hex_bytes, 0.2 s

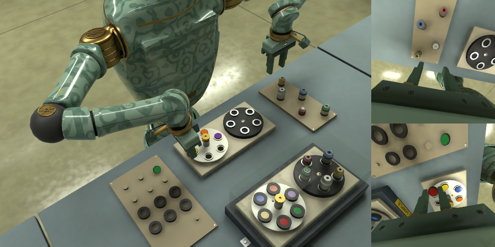R -55 813 622, 14 99 7, -53 1 85, 24. L 248 779 944, 0 100 1, -81 0 -59, 47. Camera 1764, -6 74 67, 100 8 0

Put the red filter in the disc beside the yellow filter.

6997DE8257EC8ED794D1980180080080080080091D
